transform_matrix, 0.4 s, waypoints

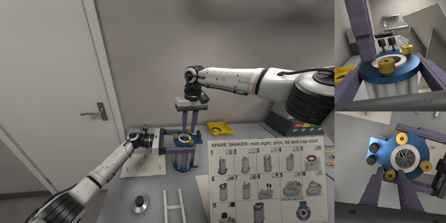R 589 -123 196, 0 0 -100, -8 100 0, 29. L 552 -122 164, -4 -100 0, -100 4 0, 100. Base. Camera 160 -4 537, 87 -4 -48, -4 -100 0
right matrix: -0.997 -0.083 0.000 0.589 -0.083 0.997 0.002 -0.123 0.000 0.002 -1.000 0.196; gripper: 0.029
left matrix: -0.002 -0.999 -0.039 0.552 -0.004 0.039 -0.999 -0.122 1.000 -0.002 -0.004 0.164; gripper: 0.100
base: 0.000 0.000 0.000

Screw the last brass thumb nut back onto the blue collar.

right matrix: -0.564 -0.826 -0.001 0.589 -0.826 0.564 0.001 -0.123 0.000 0.001 -1.000 0.196
left matrix: 0.000 -0.999 -0.039 0.552 -0.004 0.039 -0.999 -0.122 1.000 0.000 -0.004 0.163; gripper: 0.091
base: 0.000 0.000 -0.001
